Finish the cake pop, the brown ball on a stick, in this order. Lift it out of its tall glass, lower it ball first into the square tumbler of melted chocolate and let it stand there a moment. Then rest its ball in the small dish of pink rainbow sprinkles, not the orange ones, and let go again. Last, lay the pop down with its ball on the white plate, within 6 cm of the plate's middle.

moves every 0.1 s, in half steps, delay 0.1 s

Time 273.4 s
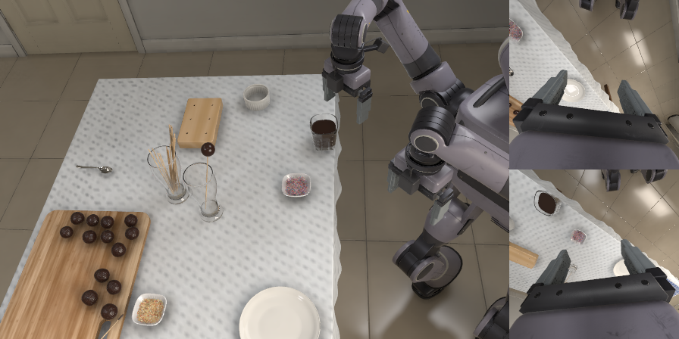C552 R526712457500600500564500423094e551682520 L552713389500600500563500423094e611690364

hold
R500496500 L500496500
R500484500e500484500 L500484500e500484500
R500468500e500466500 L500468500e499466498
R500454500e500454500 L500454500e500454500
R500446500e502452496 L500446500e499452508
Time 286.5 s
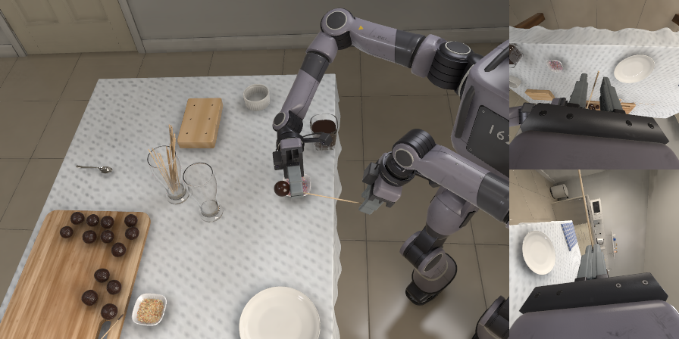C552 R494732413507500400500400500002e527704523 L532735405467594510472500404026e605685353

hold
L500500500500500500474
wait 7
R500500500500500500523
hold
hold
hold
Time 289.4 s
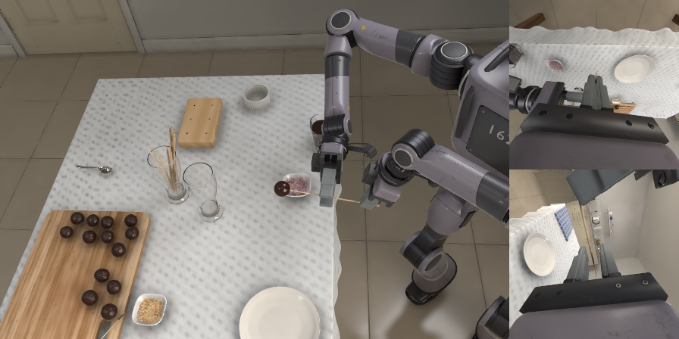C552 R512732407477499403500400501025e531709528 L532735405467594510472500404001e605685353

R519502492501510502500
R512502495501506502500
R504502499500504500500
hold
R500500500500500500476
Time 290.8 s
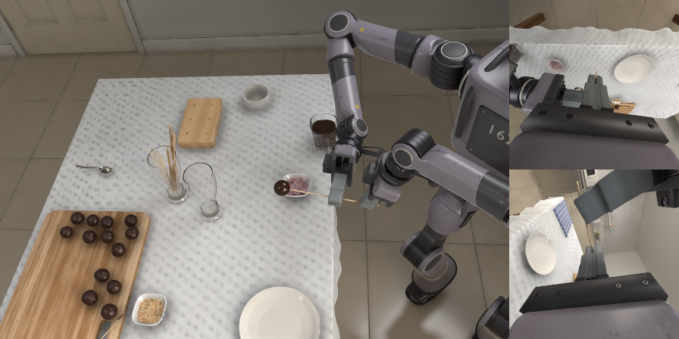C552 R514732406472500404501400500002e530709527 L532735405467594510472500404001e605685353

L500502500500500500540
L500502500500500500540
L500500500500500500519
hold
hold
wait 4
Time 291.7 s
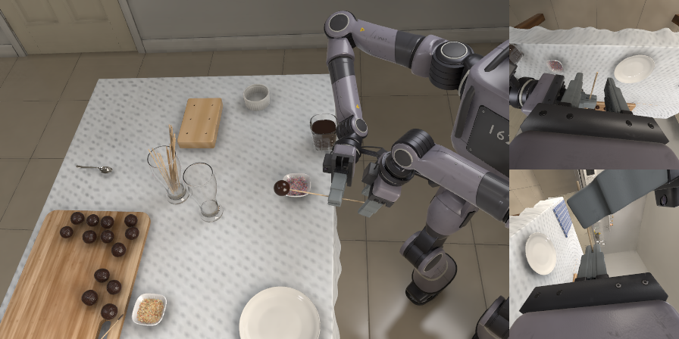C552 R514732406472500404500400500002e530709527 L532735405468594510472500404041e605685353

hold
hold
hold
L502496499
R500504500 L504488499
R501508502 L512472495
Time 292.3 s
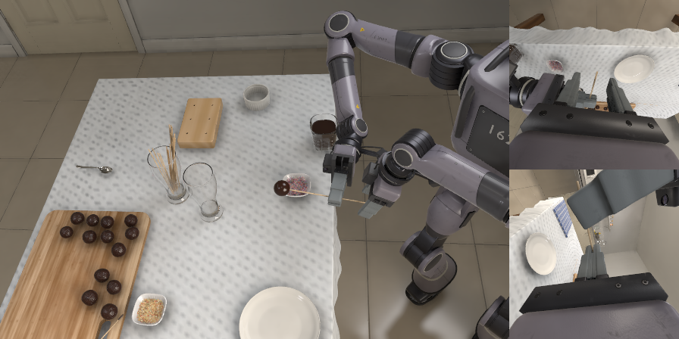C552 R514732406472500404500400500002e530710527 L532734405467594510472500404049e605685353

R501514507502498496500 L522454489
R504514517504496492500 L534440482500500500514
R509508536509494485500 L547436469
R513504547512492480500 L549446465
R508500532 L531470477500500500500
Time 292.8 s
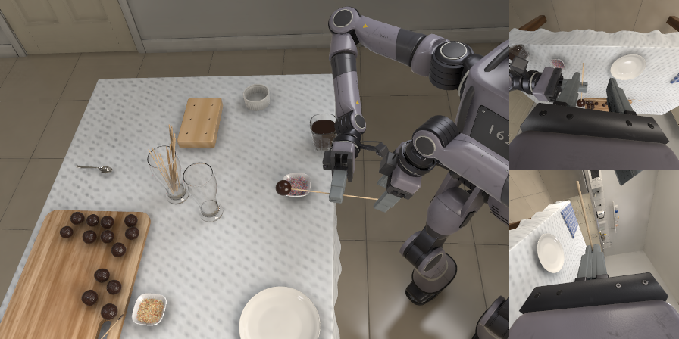C552 R516735412476508403490401495002e536709534 L541720399467594510472500404049e612677346

R503500510503498495500 L509492492
hold
hold
R500500500
hold
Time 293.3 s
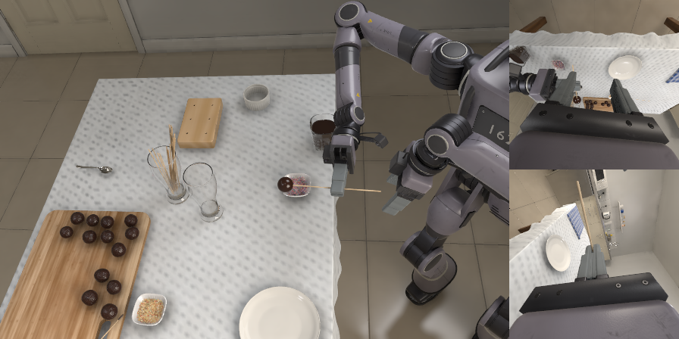C552 R517735414477510403488401493002e538709535 L543719398467594510472500404063e613677345

hold
hold
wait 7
Re501506502
R499498506500500497500e505498506 L505498496500500500515e507494496
R505496522504498492500e522492521 L517488486
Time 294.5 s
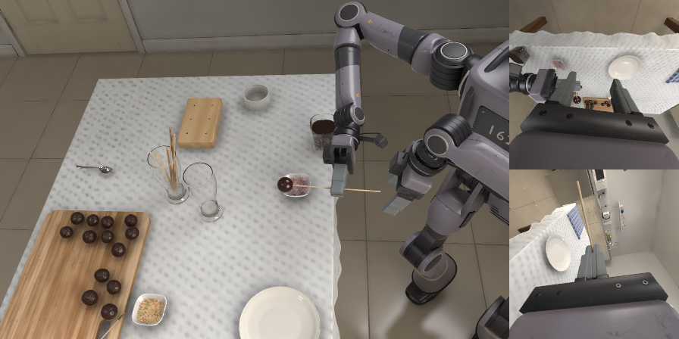C552 R517735414477510403487401493002e538709535 L543719398467594510472500404063e613677345

R509494536509494485500e520426515 L528480477e514486486
R512494542510492481500e522398511 L534480472e530494470
R515494550514488476500e523354499 L533480470500500500530
R527488564520482468500e531292477 L539474465
R546490574528472459500e538244445 L545470463
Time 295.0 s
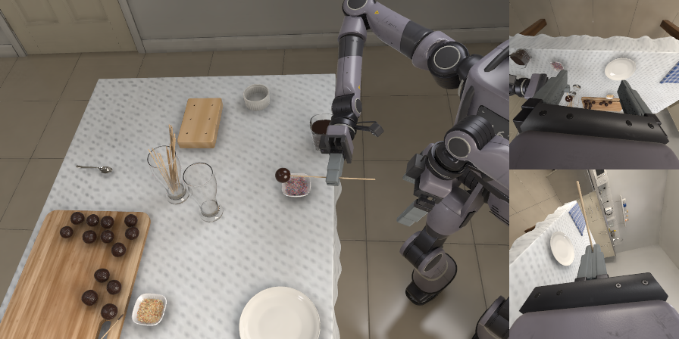C552 R513733424474513404478403493002e546700541 L551713391467594509472500404093e621674337

R562494578538462445500e541214402 L543474464
R578502573546454433500e536216359 L531480472
R583516566551452427500e528264339 L517488483
R568522566552464428500e522344360 L506494492
R531518565544482443500e515426418 L502500499
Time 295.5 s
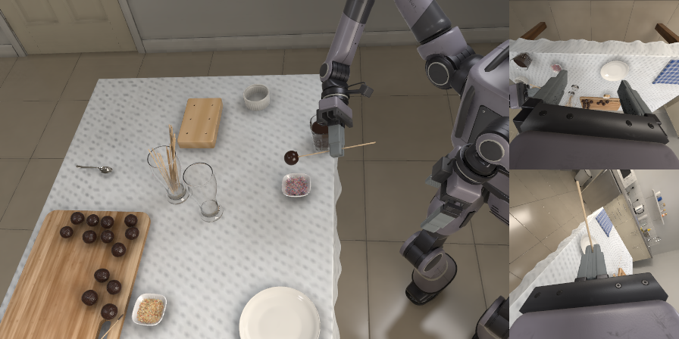C552 R523733442505544410446426460002e555653520 L558709384467594509472500404093e628673332

R505512566534494456500e507472461
R499518561533498462500e497488474
R499524552536500465500e487492472
R499532545536502468500e474492456
R499538543537502469500e468496451
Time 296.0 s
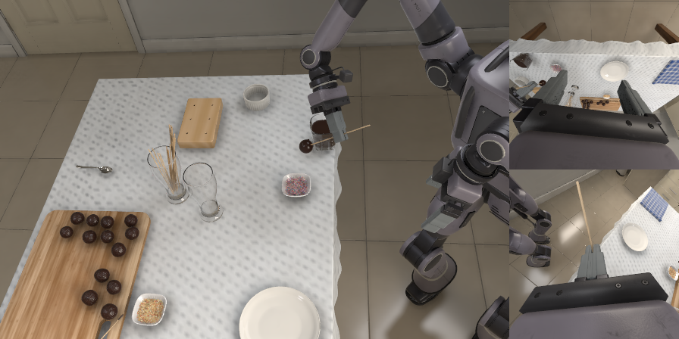C552 R524739457527564428428464441002e553648509 L558709385467594509472500404093e628673332

R499538540537502469500e465504461
R499534537534502472500e466510468
R499528530529502479500e471512475
R500520518520500486500
R500512510512500493500
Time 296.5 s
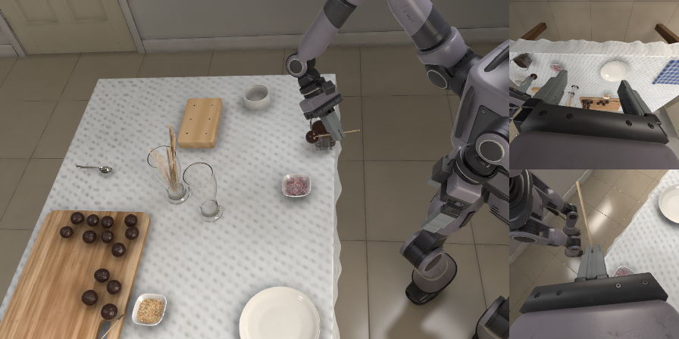C552 R523747465542574447423498436002e545650501 L558709385467594509472500404093e628673332

hold
R500500503500500500500
R500500500
hold
R499500498500504500500
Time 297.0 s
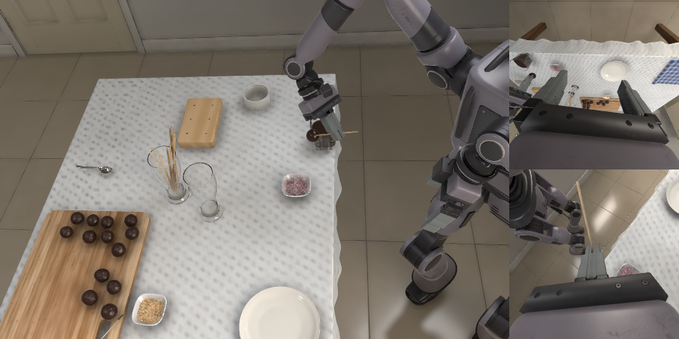C552 R523747465542574448423500436002e544650501 L558709385467594509472500404093e628673332

R494500499500510500500
R487500497500522500500
R478500495500534500500
R471500496500546500500
R465500498500552500500
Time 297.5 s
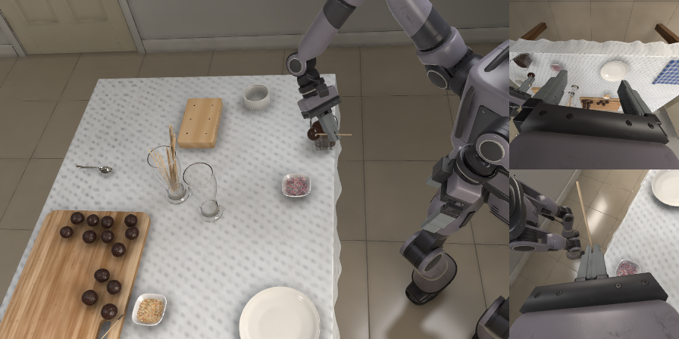C552 R520747465532574441412500452002e546650502 L558709385467594509472500404093e628673332

R462500501500556503500
R458498506500556503500e523492522
R459498513500556500500e523494525
R458500519500556500500e524496526
R457500523501556502500e528500537
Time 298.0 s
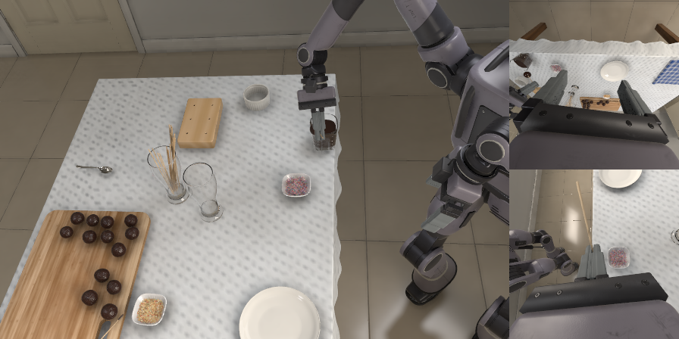C552 R508747467496574433400500506002e552648508 L558709385467594509472500404093e628673332

R459500526501556502500e529502538
R461500532500556500500
R462500536500556500500
R463498541501556502500e532508541
R465498545500556503500
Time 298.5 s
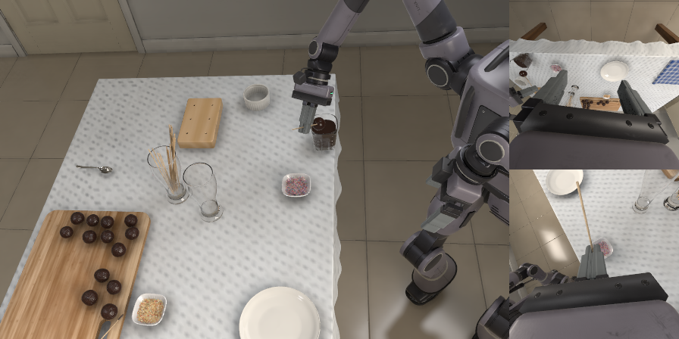C552 R499748474467575442413500549002e557648515 L558709384467594509472500404093e628673332

R468498550500556503500
R472500554501556502500
R475500557501556502500
R481502562500556500500
R487502563500556500500
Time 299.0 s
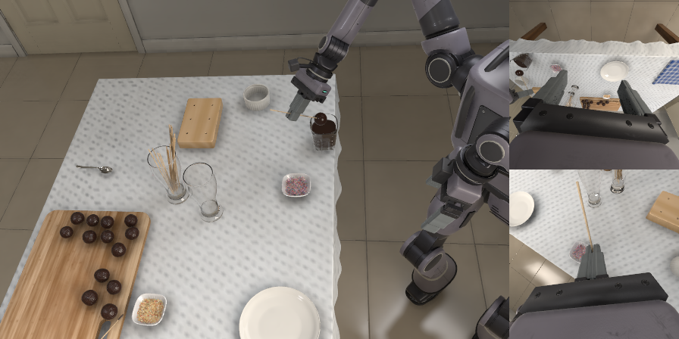C552 R492748488442574465448500586002e567655530 L558709384467594509472500404093e628673332

R491502565500556500500e535566562
R492500566501556502500e523548538
R498500569501556502500e515532524
R502502566501556502500e507524518
R507502565501558502500e499518511
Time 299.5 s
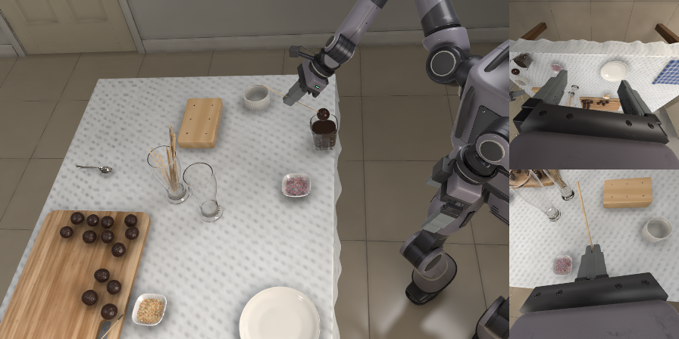C552 R490748507433574501501500600002e575670545 L558709385467594509472500404093e628673332

R510504556500556500500
R513504554500556500500
R515506547500552500500
R518510540500548500500
R514518530500540500500e471506496
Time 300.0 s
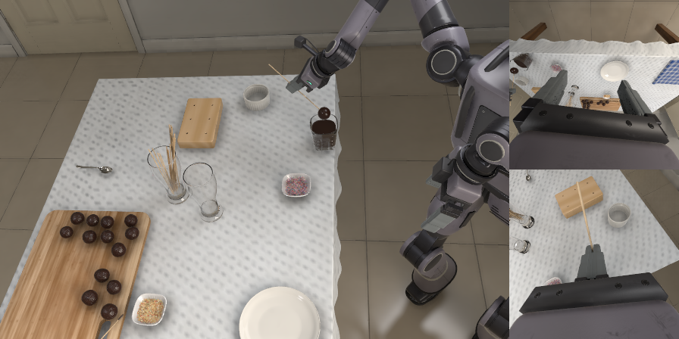C552 R494750520441574532547500588002e572674546 L558709385467594509472500404093e628673332

R511528519500526500500e470502491
R506536511500514500500
R503538503
R502536499
R502532499
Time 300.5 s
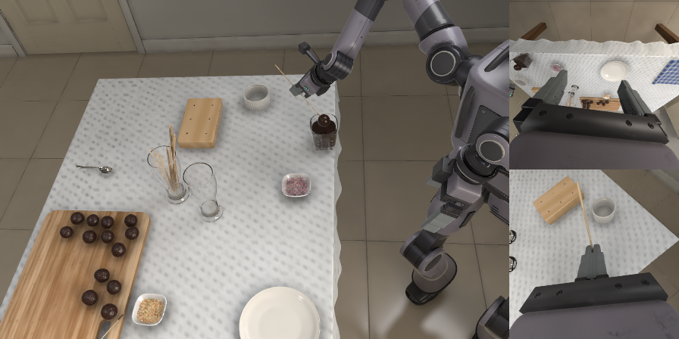C552 R496759523446574539558500581002e565677545 L558709385467594509472500404093e628673332

R502526499
R502522499
R502520499
R502518499
R502514499
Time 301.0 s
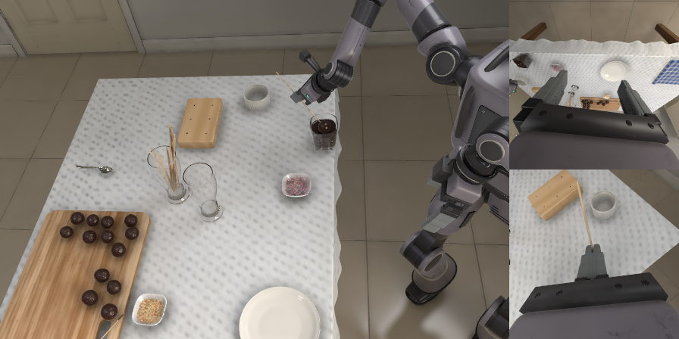C552 R496765522446574539558500581002e562680545 L558709385467594509472500404093e628673332

R503510500
hold
R500502500
hold
hold
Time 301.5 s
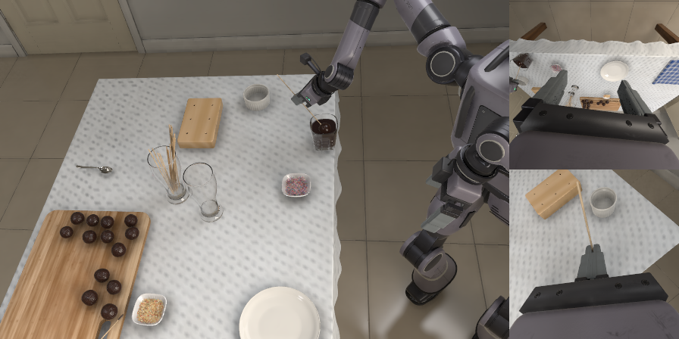C552 R496766522446574539558500581002e561680545 L558709385467594509472500404093e628673332

hold
R500502500
R500506500
R500510500
R500510500
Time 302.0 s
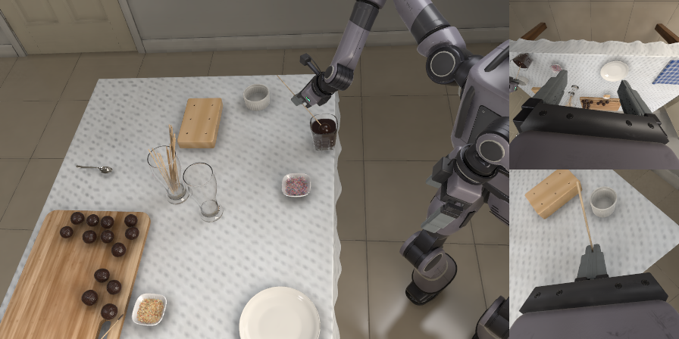C552 R496767522446574539558500581002e560681545 L558709385467594509472500404093e628673332

R502510499
R502510499
R500510500
R498510501
R500510500
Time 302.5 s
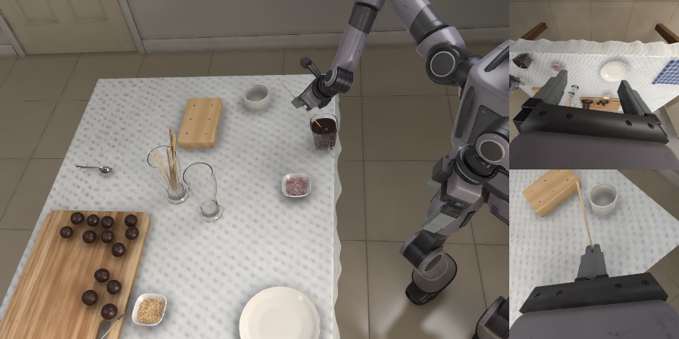C552 R496770522446574539558500581002e559682545 L558709385467594509472500404093e628673332

R500510500
R500510500
R500510500
R500510500
R500498500
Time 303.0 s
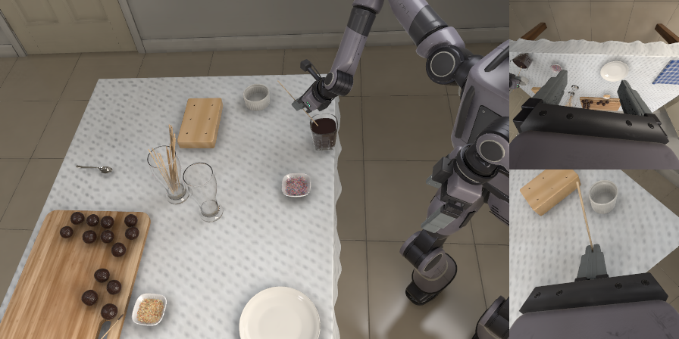C552 R496772522446574539558500581002e558684545 L558709384467594509472500404093e628673332

hold
hold
R500500500
hold
hold
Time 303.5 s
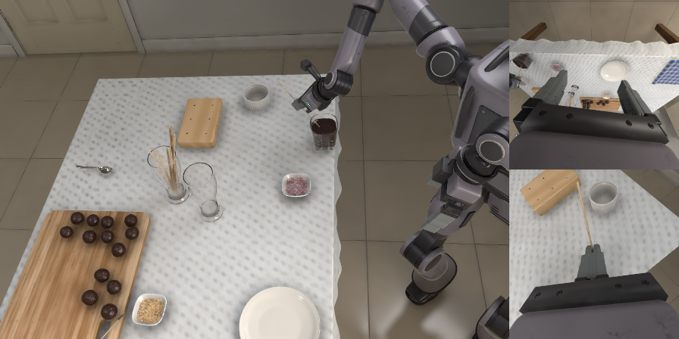C552 R496772522446574539558500581002e558683545 L558709385467594509472500404093e628673332

hold
hold
hold
hold
hold
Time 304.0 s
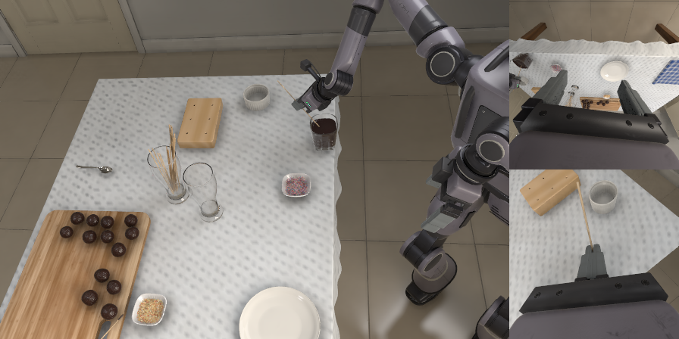C552 R496772522446574539558500581002e558683545 L558709385467594509472500404093e628673332

hold
hold
hold
hold
hold
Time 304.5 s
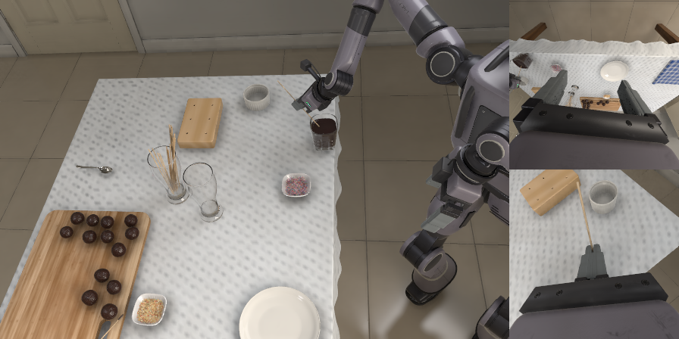C552 R496772522446574539558500581002e558683545 L558709385467594509472500404093e628673332

R500500500500500500540
hold
hold
hold
hold
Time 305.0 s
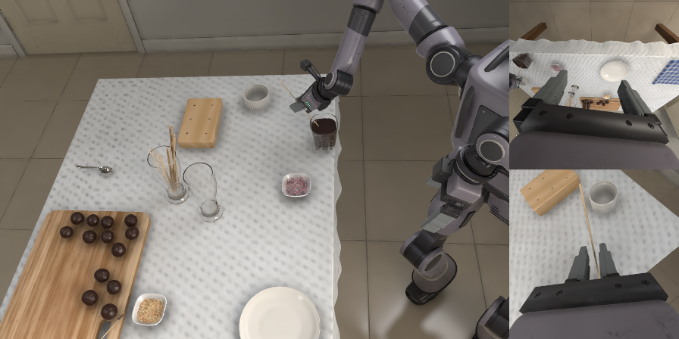C552 R496772522446574539558500581042e558683545 L558709385467594509472500404093e628673332

hold
hold
R502498499
R503496497
R505492496
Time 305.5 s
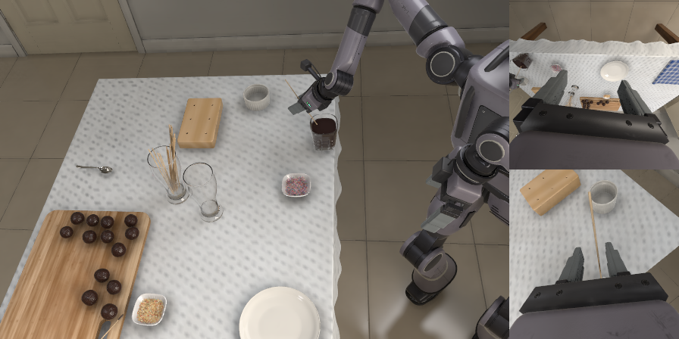C552 R496771522446574539558500581042e558683545 L558709385467594509472500404093e628673332

R506490495
R509488495
R511488494
R508488494
R506492495
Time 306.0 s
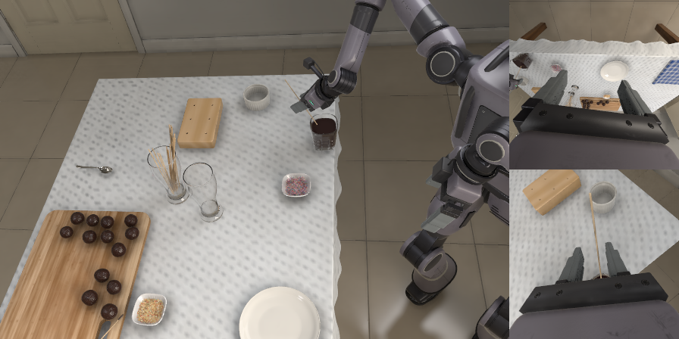C552 R499768521446574539558500581042e560682545 L558709385467594509472500404093e628673332

R503494497
R502496499
hold
hold
hold
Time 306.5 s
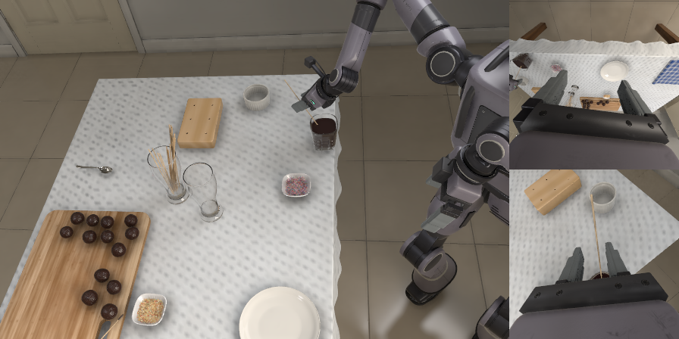C552 R499767520446574539558500581042e560681545 L558709385467594509472500404093e628673332

hold
hold
hold
hold
hold
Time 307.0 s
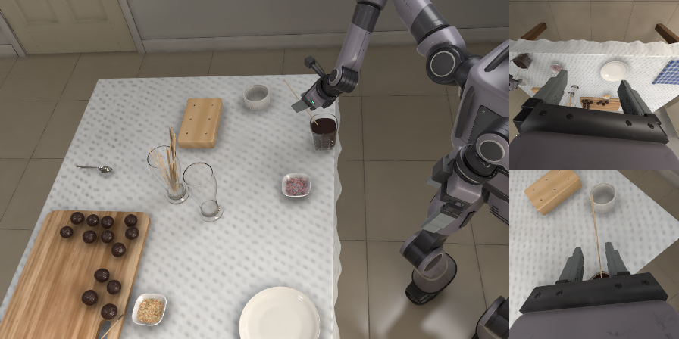C552 R499767520446574539558500581042e560681545 L558709385467594509472500404093e628673332

hold
hold
hold
hold
hold
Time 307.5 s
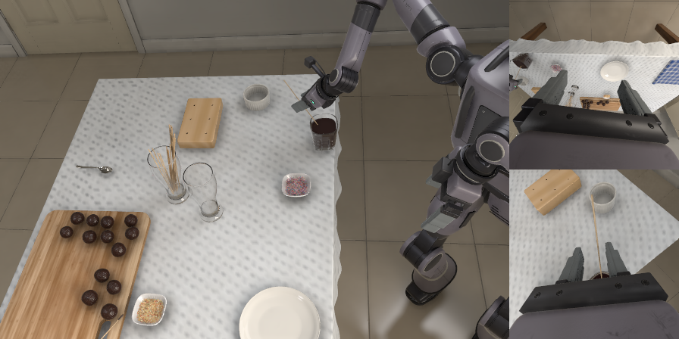C552 R499767520446574539558500581042e560681545 L558709385467594509472500404093e628673332

hold
hold
hold
hold
R503504500
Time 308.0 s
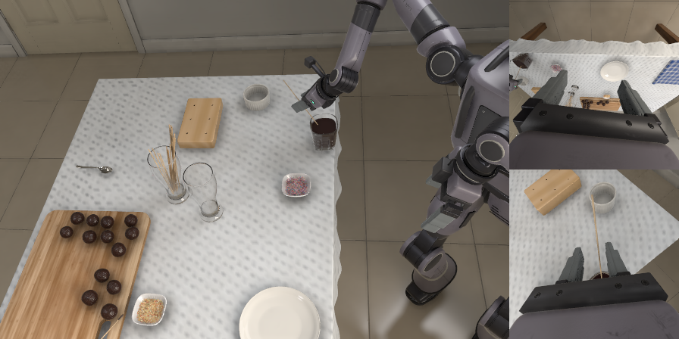C552 R499767520446574539558500581042e560681545 L558709385467594509472500404093e628673332

R504508502498502501489
R505512503497504503500
R504514505498504504500
R502516506498504504500
R501514507
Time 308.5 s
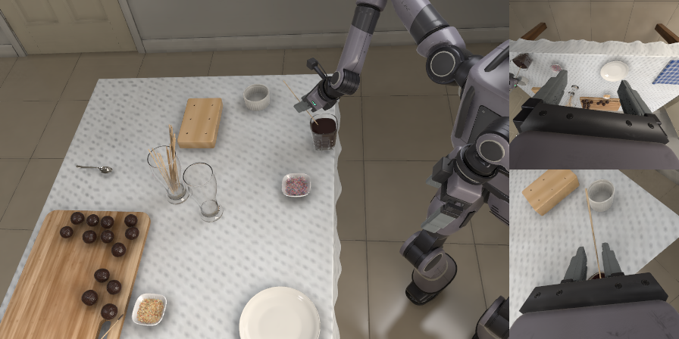C552 R500770521445574539560502580031e560682545 L558709385467594509472500404093e628673332

R498510507
R497506503
hold
hold
R500500500500500500470
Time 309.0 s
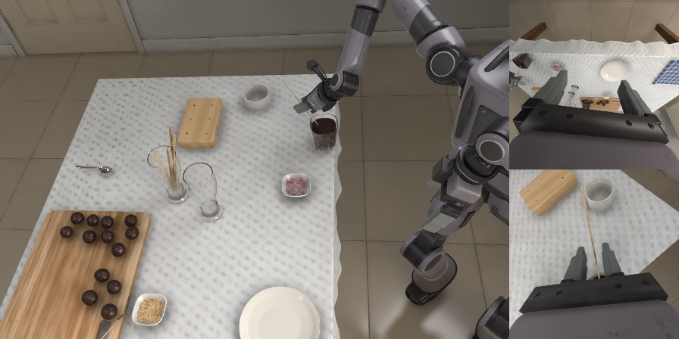C552 R500772522445574539561503579031e559683545 L558709385467594509472500404093e628673332

hold
hold
hold
hold
hold
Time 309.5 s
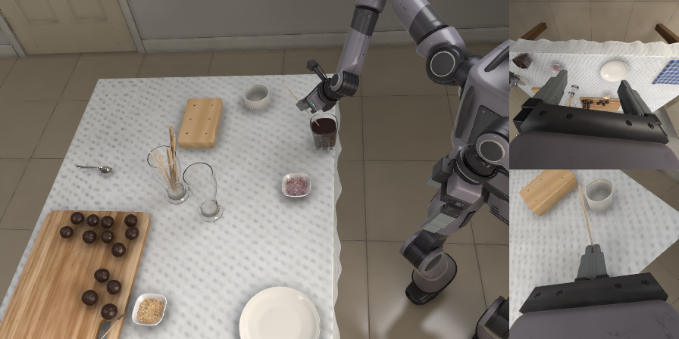C552 R500772522445574539561503579002e559683545 L558709385467594509472500404093e628673332

hold
hold
hold
hold
hold
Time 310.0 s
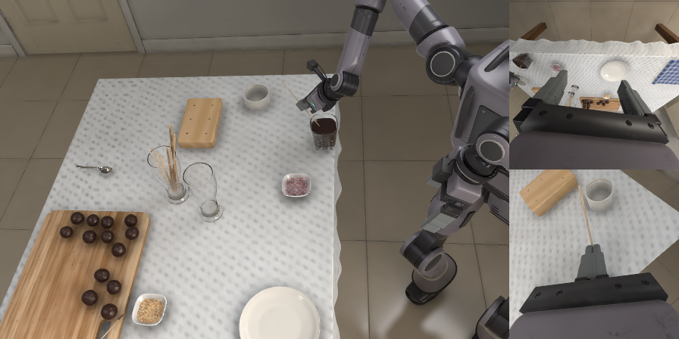C552 R500772522445574539561503579002e559683545 L558709385467594509472500404093e628673332

hold
hold
hold
hold
hold
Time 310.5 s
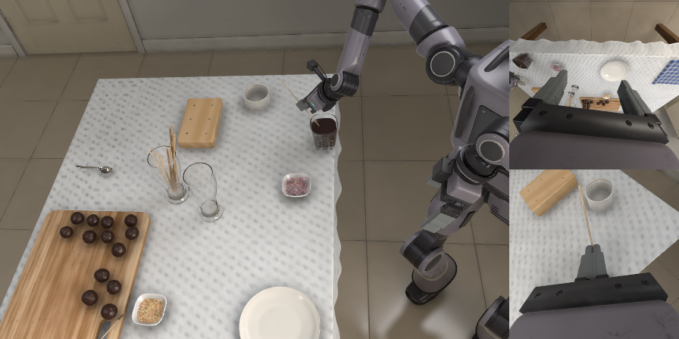C552 R500772522445574539561503579002e559683545 L558709385467594509472500404093e628673332

hold
hold
hold
hold
hold
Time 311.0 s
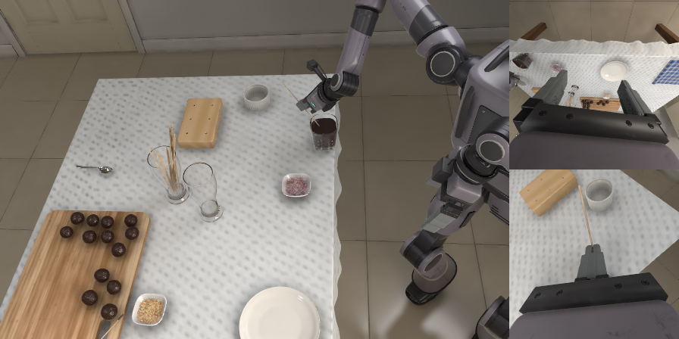C552 R500772522445574539561503579002e559683545 L558709385467594509472500404093e628673332

hold
hold
hold
hold
hold
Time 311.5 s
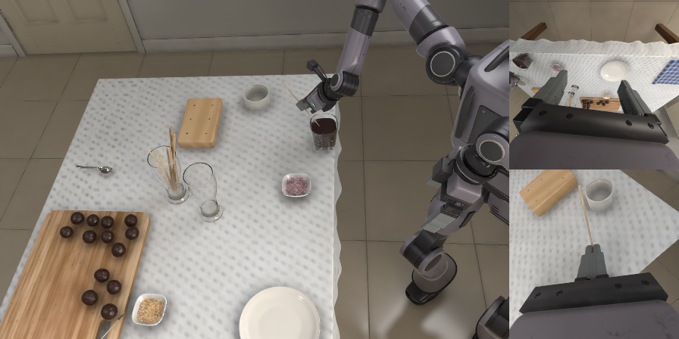C552 R500772522445574539561503579002e559683545 L558709385467594509472500404093e628673332

hold
R498498501
R498496501
R495492504
R495490504
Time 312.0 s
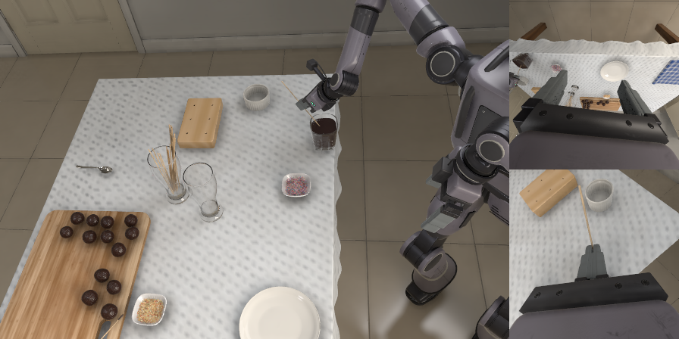C552 R499771522445574539561503579002e559683545 L558709385467594509472500404093e628673332

R494486505
R492484506
R492484506
R494486502
R496486501
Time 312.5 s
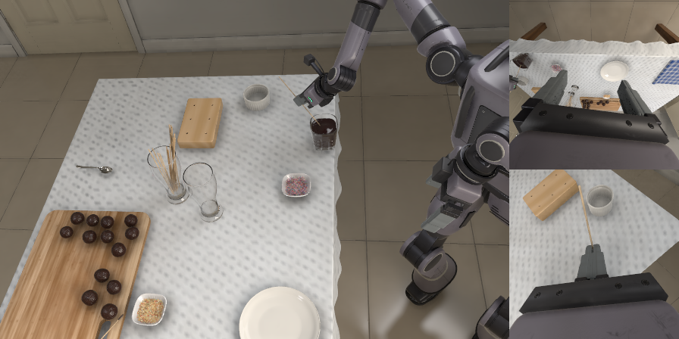C552 R497768523445574539561503579002e561681545 L558709385467594509472500404093e628673332

R498484501
R498484501
R500486500
R500486500
R500486500
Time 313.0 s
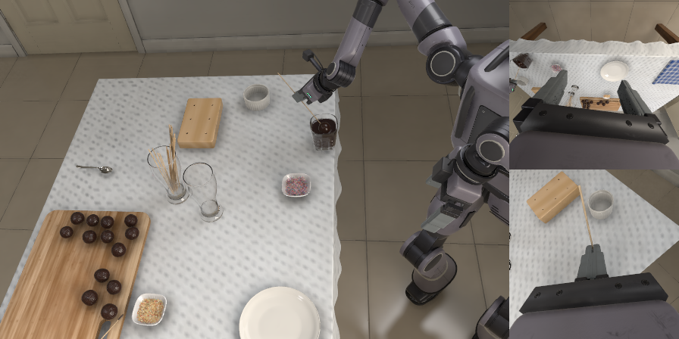C552 R497764524445574539561503579002e564679545 L558709385467594509472500404093e628673332

R498484501
R498486501
R499486498
R500484500
R498484501
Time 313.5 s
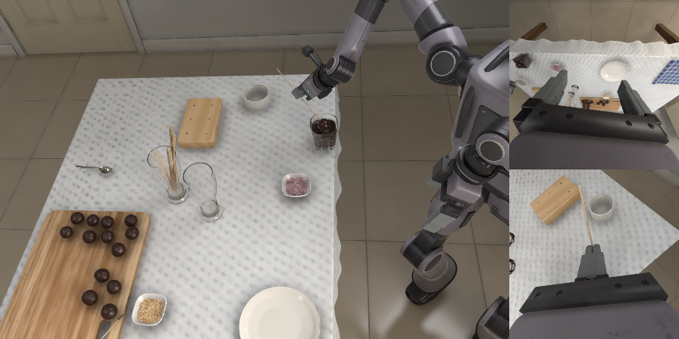C552 R497760524445574539561503579002e566677545 L558709385467594509472500404093e628673332

R498486501
R500488500
R500490500
hold
R500498500
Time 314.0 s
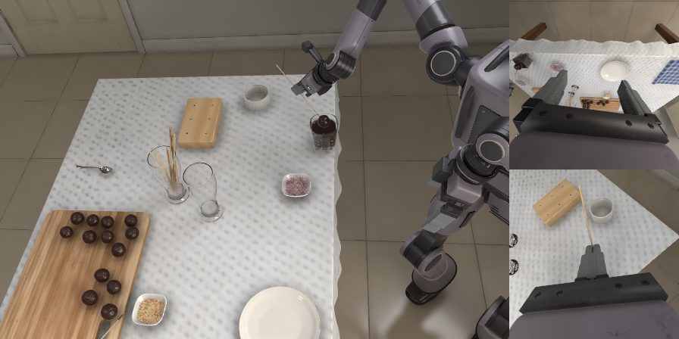C552 R497757524445574539561503579002e567675545 L558709385467594509472500404093e628673332

hold
R500498500
hold
hold
hold
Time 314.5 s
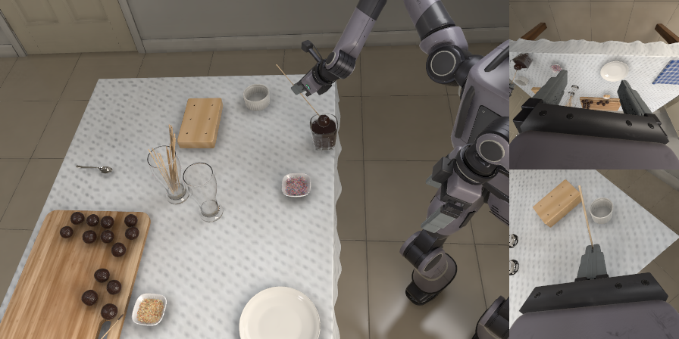C552 R497757524445574539561503579002e568675545 L558709385467594509472500404093e628673332

hold
hold
hold
hold
hold
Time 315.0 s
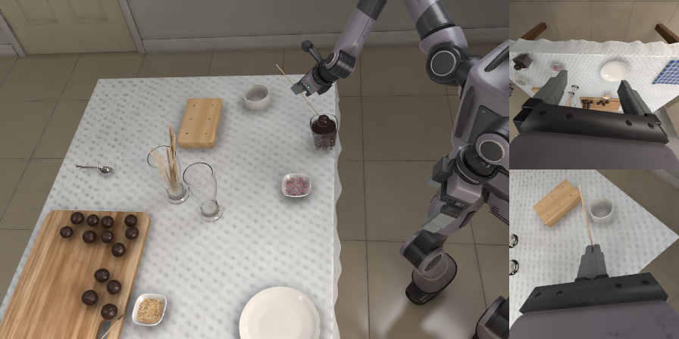C552 R497757524445574539561503579002e568675545 L558709385467594509472500404093e628673332

hold
hold
hold
hold
hold
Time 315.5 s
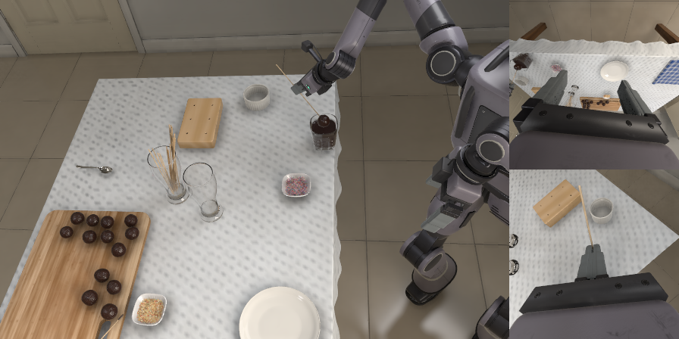C552 R497757524445574539561503579002e568675545 L558709385467594509472500404093e628673332

hold
hold
hold
hold
hold
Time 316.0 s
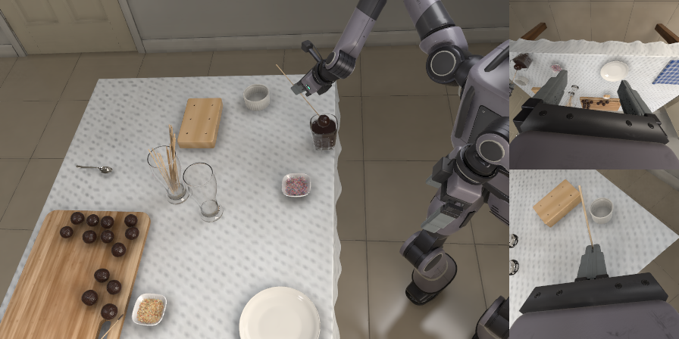C552 R497757524445574539561503579002e568675545 L558709385467594509472500404093e628673332

hold
R500494500
R500488500
R496482495497502497500
R491482489493506495500
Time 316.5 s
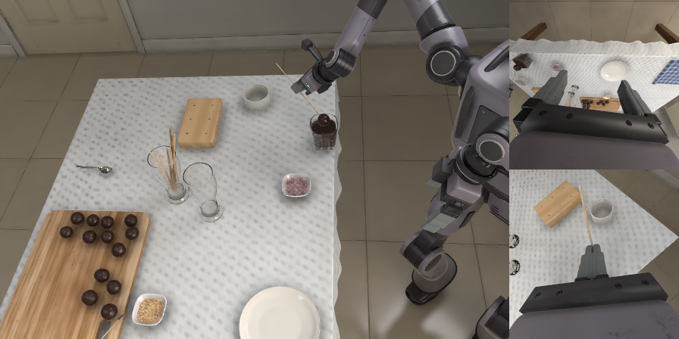C552 R496755524446574539561503579002e568675545 L558709385467594509472500404093e628673332

R481494480487512490500
R472512466482518484500
R465532451477524478500
R462546441471526475500
R463558437468528474500
